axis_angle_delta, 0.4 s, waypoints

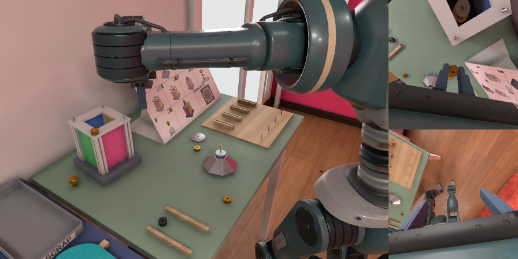R 357 -215 383, 0 0 -100, 0 -100 0, 110. L 316 529 201, 0 0 -100, 100 1 0, 20. Base. Camera -458 493 614, 82 -12 -55, -15 -99 0

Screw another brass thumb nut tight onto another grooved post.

left position: 2.1 4.6 0.9; rotation: 0.00 0.00 1.00 26.5; gripper: 1.1
base: 0.0 0.0 0.0
